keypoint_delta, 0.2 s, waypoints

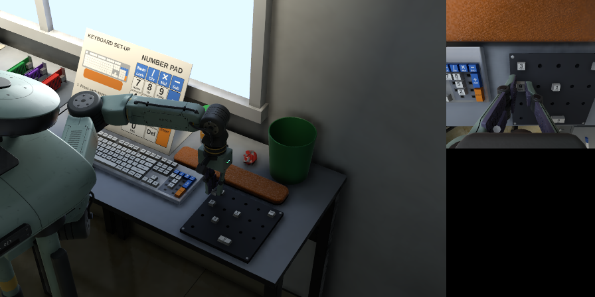R -10 1307 1350, 0 100 0, 85 -1 -52, 16. Base. Camera 2169, 1 65 76, 100 -1 0

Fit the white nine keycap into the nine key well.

R459500533503501497495501502
